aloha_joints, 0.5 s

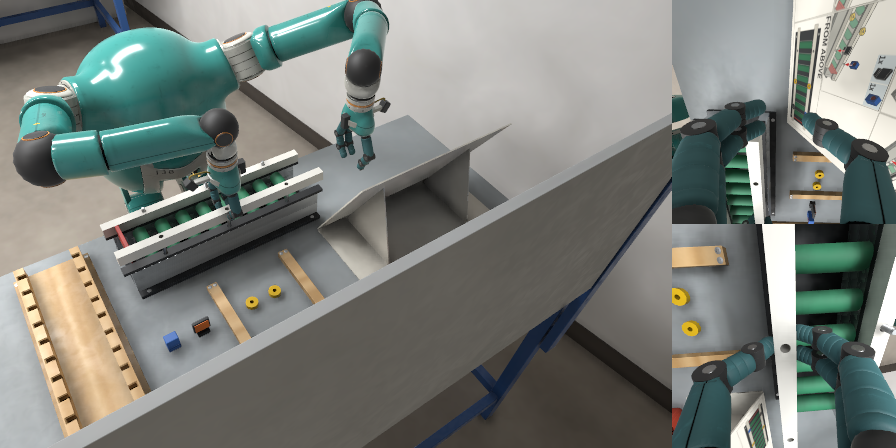R joints 133 44 -81 96 -66 90 80, 446 2 133, -6 -1 -100, -100 -2 6, 13, tips 0 -15 144, 12 15 146, -12 16 146. L joints 141 87 -98 100 -66 96 41, 486 307 183, -1 0 -100, 100 0 -1, 35, tips 0 27 145, 12 -25 147, -12 -26 147. Torso joints 387. Base. Camera 1206 -263 984, -53 39 -75, 55 84 5
[2.469, 1.517, -1.703, 1.746, -1.144, 1.671, 0.712, 0.28, 0.000, 0.027, 0.145, 0.012, -0.025, 0.147, -0.012, -0.026, 0.147, 2.320, 0.765, -1.417, 1.672, -1.154, 1.579, 1.390, 0.11, 0.000, -0.015, 0.144, 0.012, 0.015, 0.146, -0.012, 0.016, 0.146, 0.387, 0.000, 0.000, 0.000]

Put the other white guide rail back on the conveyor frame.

[2.465, 1.517, -1.704, 1.747, -1.145, 1.668, 0.712, 0.28, 0.000, 0.027, 0.145, 0.012, -0.025, 0.147, -0.012, -0.026, 0.146, 2.285, 0.759, -1.460, 1.705, -1.191, 1.515, 1.400, 0.00, 0.000, 0.000, 0.137, 0.012, 0.002, 0.141, -0.012, 0.004, 0.141, 0.388, 0.000, 0.000, 0.000]
